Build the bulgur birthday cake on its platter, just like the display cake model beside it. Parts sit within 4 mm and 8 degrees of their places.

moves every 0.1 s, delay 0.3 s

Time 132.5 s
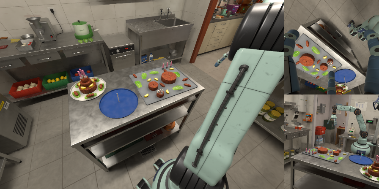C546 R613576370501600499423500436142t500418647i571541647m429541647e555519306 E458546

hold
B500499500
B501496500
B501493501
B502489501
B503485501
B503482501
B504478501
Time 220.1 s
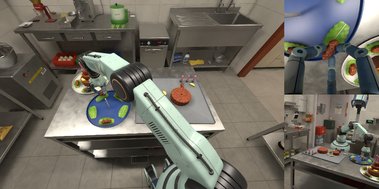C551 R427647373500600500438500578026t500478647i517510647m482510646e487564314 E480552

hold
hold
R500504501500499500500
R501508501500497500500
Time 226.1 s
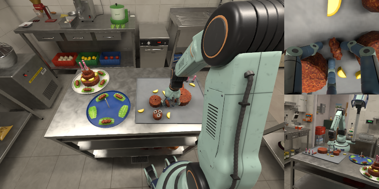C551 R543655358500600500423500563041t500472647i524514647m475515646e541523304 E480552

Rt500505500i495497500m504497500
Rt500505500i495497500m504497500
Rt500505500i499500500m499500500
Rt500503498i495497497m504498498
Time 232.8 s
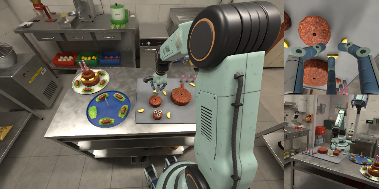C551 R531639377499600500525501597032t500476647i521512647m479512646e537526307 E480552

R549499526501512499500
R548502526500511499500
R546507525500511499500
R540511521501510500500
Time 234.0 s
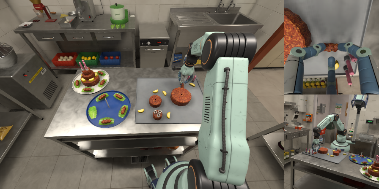C551 R574647399500600499558501582032t500476647i521512647m479512646e556544325 E480552

R501506500500501500500t500495500i504502500m496502500
R502513500
R501515500
R500514500t500499500
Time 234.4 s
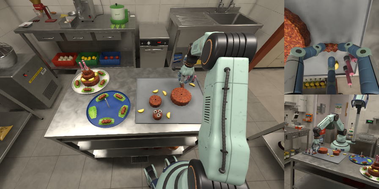C551 R574647399500600500558500581032t500476647i521512647m479512646e556544325 E480552

R500510500
R500506500
R500503500
hold
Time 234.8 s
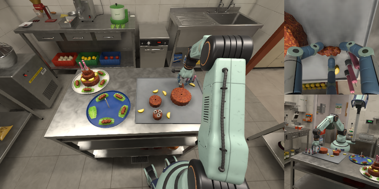C551 R574654399500600500559500581041t500471647i524514647m475514646e556547327 E480552

hold
hold
Rt500505500i496497500m504498500
hold
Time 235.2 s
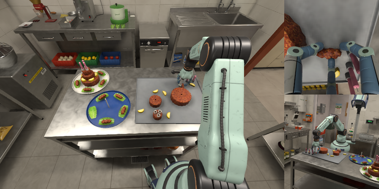C551 R574655399500600500559500581041t500472647i524514647m475514646e557547327 E480552

Rt500505500i496498500
Rt500505500i495498500m504498500
Rt500505500i495498500m504498500
Rt500505500m504498500
Rt500499500i495497500m499500500
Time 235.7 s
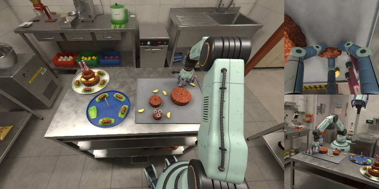C551 R574655399500600500559500581031t500477647i520512647m479512646e557547327 E480552

Ri495497500
Rt500505498i496498498m505496498
Ri497498497
R500495500
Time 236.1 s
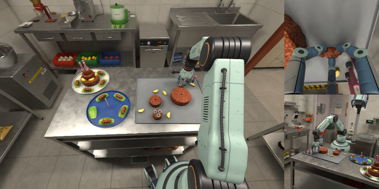C551 R574655399500600500559500581027t500478647i516509647m479512647e557547327 E480552

R500486500i496498498
R496475498500499500500t500503499
R487466494500498500500
R475465489500497500500i496499498
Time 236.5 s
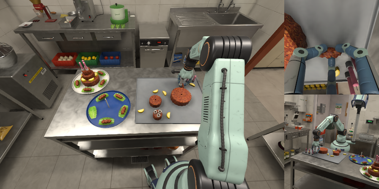C551 R574650399500600500558500581025t500480647i516509646m480512647e556546326 E480552

R464471485500497500500
R456477484499496500500
R452482483499496500500
R450485483500497500500
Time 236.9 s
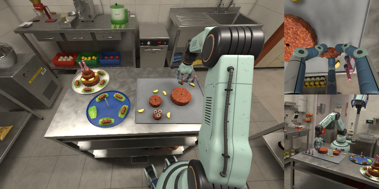C551 R564638395500600501555499583025t500480647i516509646m479512647e551536318 E480552

R448486482500497500500
R448488482499496501500
R448489481499496501500
R449490481499496500500i496500499m507497498
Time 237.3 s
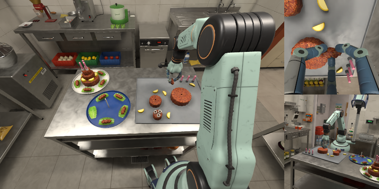C551 R542631388501600501551499586025t500480647i516509646m479512647e541528310 E480552

R450491481500496500500
R450492481500497501500
R451492482499497501500
R450493482499496501500
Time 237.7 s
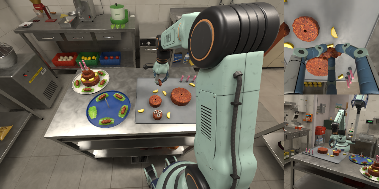C551 R517626379501600501545499589025t500481647i516509646m480512647e534524304 E480552

R448493483500496501500
R448493482500496501500
R449493481500496500500
R451495482500497500500
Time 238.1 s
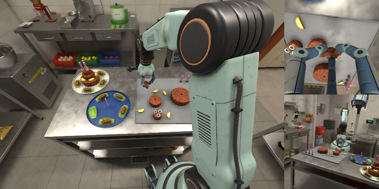C551 R497623372500600500541500591025t500481647i516509646m480512647e527523300 E480552

R451497481499497501500
R450499481499496501500
R449500482500496501500
R449500482500496501500
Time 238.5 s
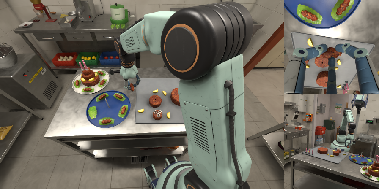C551 R475621364501600500536500593025t500481647i516509646m480512647e519524298 E480552

R450502481500496501500
R450504481500496500500
R449505482500497500500
R449509483500497501500
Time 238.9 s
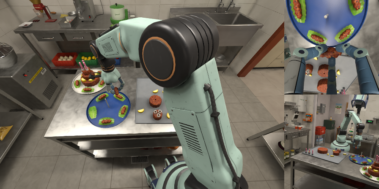C551 R453621357500600500530500595025t500481647i516509646m480512647e509528297 E480552

R451514483500496501500
R455521484499496501500
R461530486500496501500
R471537489500497501500
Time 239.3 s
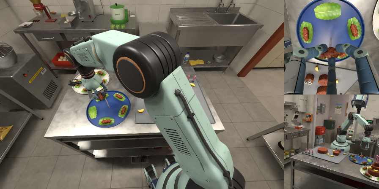C551 R428626348501600500524500597025t500481647i516509646m480512647e496537298 E480552

R482539494500497501500
R491534497
R497526499500498501500
R500516499
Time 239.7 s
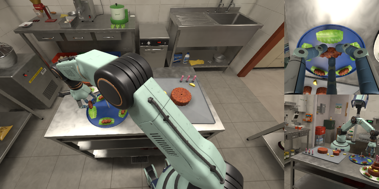C551 R418640345500600500520500598025t500481647i516509646m480512647e485548299 E480552

R501507500
hold
hold
hold
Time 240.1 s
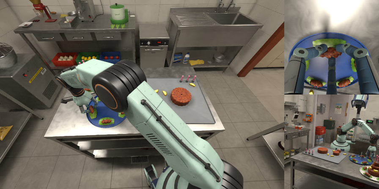C551 R417648344500600500518500598025t500481647i516509646m480512647e484551300 E480552

R500504500500503500500
R500508500500505500500
R500509500500505500500
R500507500
R500505500500501500500
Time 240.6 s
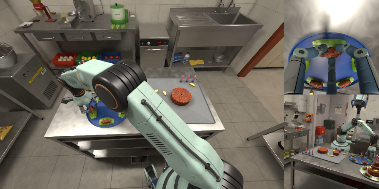C551 R417649344500600500521500598025t500481647i516509646m480512647e483552300 E480552

R500503500
hold
hold
hold
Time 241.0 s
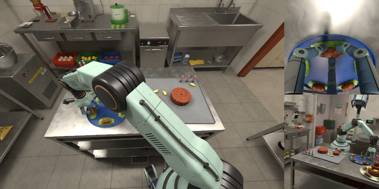C551 R417652344500600500525500597025t500481647i516509646m480512647e483553301 E480552

R500500500t500501499i497500499m503498498
Rt500500501i499500500m501500500
Rt500498500i502501500m498501500
Rt500496500i504502500m496502500
Rt500496500
Rt500496500i504502500m499500500
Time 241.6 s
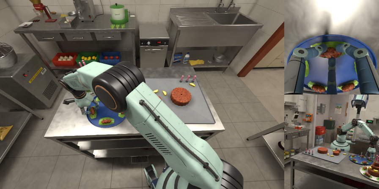C551 R417652344500600500525500597026t500480647i517509647m479513647e483553301 E480552

Ri503502500
hold
R500497500
R500492500m501499499
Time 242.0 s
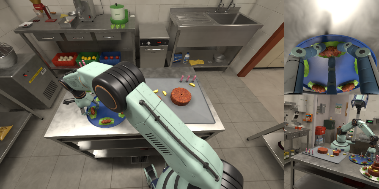C551 R417652344500600500525500597035t500475647i521512646m477514647e483553301 E480552

R500486500
R500481500
R500484500
R500492500
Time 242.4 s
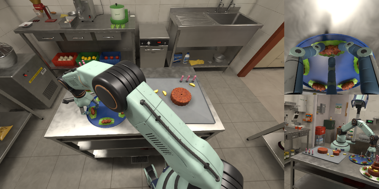C551 R417648344500600500525500597034t500475647i522513646m478513646e484551300 E480552

hold
hold
R500489500t500494500i505503500m495503500
R501475500t500482500i515509500m484509500
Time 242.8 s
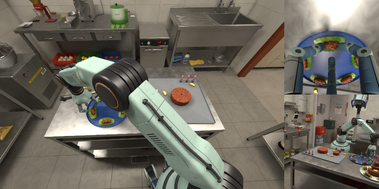C551 R417644344500600500525500597034t500475647i522513646m478513646e484549300 E480552

R503462499t500471500i525515500m475514500
R504454500t500465500i532518500m468518500
R508449501t500462500i534520500m466520500
R514450503t500472499m475514500
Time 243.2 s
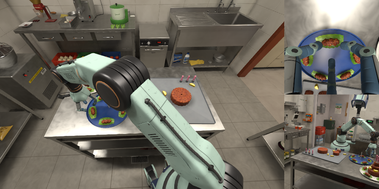C551 R418632344499600500525500597075t500453647i539522647m461522647e487546298 E480552

R526455504t500485500i516509499m483510499
R537463505t500493499i507504499m493504499
R545474508500500499500t500496499
R549483511t500497499
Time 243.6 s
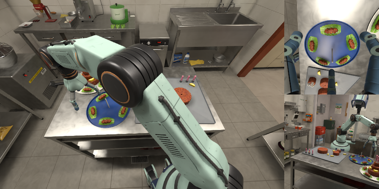C551 R426612345499600500525500597142t500420647i569540647m430540647e494536295 E480552

R552492511t500499500
R554499511t500501500
R553504510
R553506509
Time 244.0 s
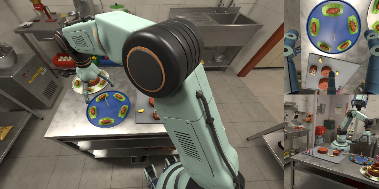C551 R448606349499600500525500597142t500417646i571541647m429541647e509525292 E480552

R552508510
R550509510
R550512510
R551513509
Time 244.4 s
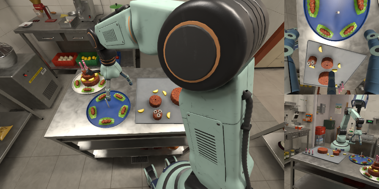C551 R468608353499600500525500597142t500418646i571541647m429541647e521518289 E480552

R552514509
R551515509
R551515510
R551514510
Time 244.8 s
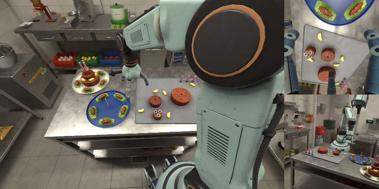C551 R491614357499600500525500597142t500418646i571541647m429541647e529515287 E480552

R552514510
R553514510
R552515510
R552516510500499499500
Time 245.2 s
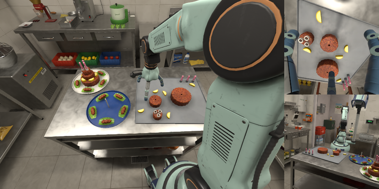C551 R513620361499600500525500597142t500418646i571541647m429541647e535515287 E480552

R551518510
R550520510
R549520509
R549520508
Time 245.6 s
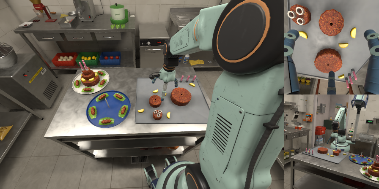C551 R536627364499600500524501597142t500418646i571541647m429541647e540516292 E480552

R544518507
R536516506
R524514505
R515512504
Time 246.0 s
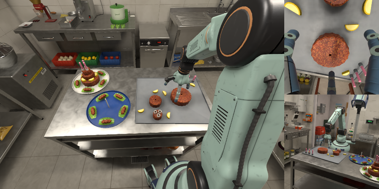C551 R559636368499600500524501597142t500418646i571541647m429541647e546520299 E480552

R508507503
hold
hold
hold
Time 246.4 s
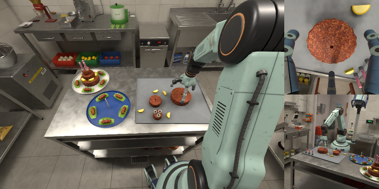C551 R565640369500600500524500597142t500418646i571541647m429541647e549523303 E480552

hold
R499508500
R499516499
R499518499
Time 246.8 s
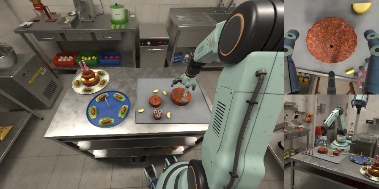C551 R565641369500600500524500597142t500418646i571541647m429541647e549523303 E480552

R500515500
R500511500
R500506500
R500503500
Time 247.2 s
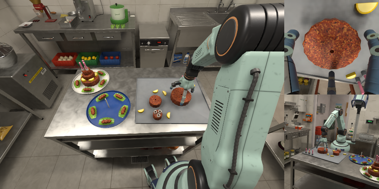C551 R565648369500600500524500597142t500418646i571541647m429541647e550526307 E480552

hold
hold
hold
Rt500512500i490494500m510494500
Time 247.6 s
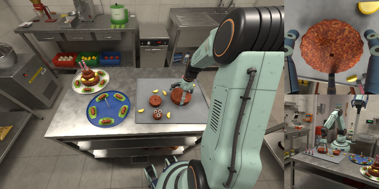C551 R565649369500600500524500597142t500418646i571541647m429541647e550526308 E480552

Rt500513500
Rt500511500i491494500m510495500
Rt500503500i500501500m501500500
Rt500505503i488493504m512493504
Rt500514504i475486504m525486504
Rt500522504i466480502m534480502
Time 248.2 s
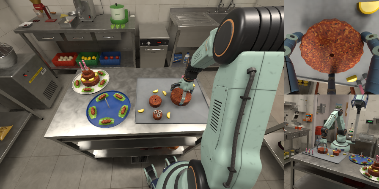C551 R565649369500600500524500597131t500428646i564537646m436537646e550526308 E480552

hold
Ri467482501
hold
R500495500t500522502
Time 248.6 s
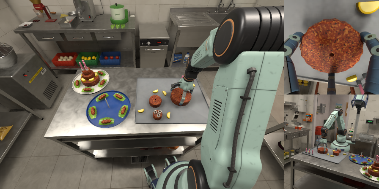C551 R565649369500600500524500597128t500428648i563536647m437536647e550526308 E480552

R499486500i467483501
R491477499
R477472496
R464471494
R455474493
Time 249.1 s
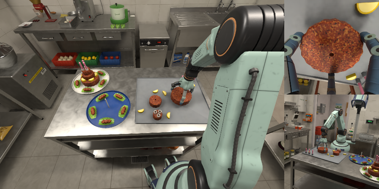C551 R562643369500600500524500597128t500429648i562536647m437536647e549524305 E480552

R450480492m534483501
R450484492
R449486492
R449487491
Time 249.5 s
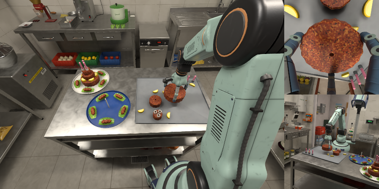C551 R545634366501600500524500597128t500429648i562536647m437536647e542519297 E480552

R447487491
R447487490
R447488491
R447490493
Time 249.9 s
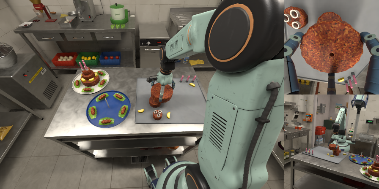C551 R519629362501600500524500597128t500429648i563536647m437536647e535517292 E480552

R446491493
R448490492
R448489492
R449490492
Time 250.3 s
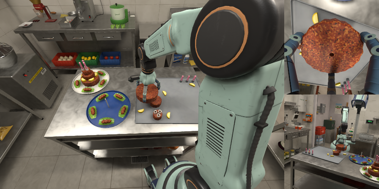C551 R499626360501600500524500597128t500429648i563536647m437536647e529518291 E480552

R448491493
R448491493
R449491492
R449491491
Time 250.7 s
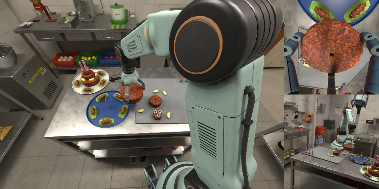C551 R474622356501600500524500597128t500429648i563536647m437536647e521520293 E480552

R452493491
R458497493
R467501495
R476505496
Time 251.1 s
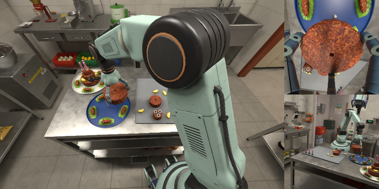C551 R452619353501600500524500597128t500429648i563536647m437536647e511526295 E480552

R486505497t500520502i466483501m535483501
hold
hold
hold
